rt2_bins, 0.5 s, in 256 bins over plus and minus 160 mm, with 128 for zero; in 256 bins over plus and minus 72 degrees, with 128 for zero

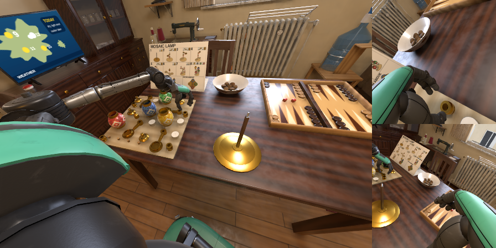R 512 -228 346, -10 37 -92, 73 66 19, 96, tips 15 -12 123, 21 106 124, 4 106 125, -13 107 122, -28 104 102. L 543 384 84, -1 0 -100, -95 30 0, 40, tips 15 -19 124, 24 -74 125, 6 -75 125, -9 -40 66, -21 -39 59. Base. Head 35 37. Camera 154 51 477, 52 46 -72, 57 -81 -11

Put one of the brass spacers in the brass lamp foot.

0 128 128 128 128 128 128 0 128 128 128 128 128 128 128 128 128 128 128 128 128 128 128 130 132 114 128 128 127 147 128 128 128 128 128 128 128 128 128 128 128 128 128 128 128 128 128 128 128 128
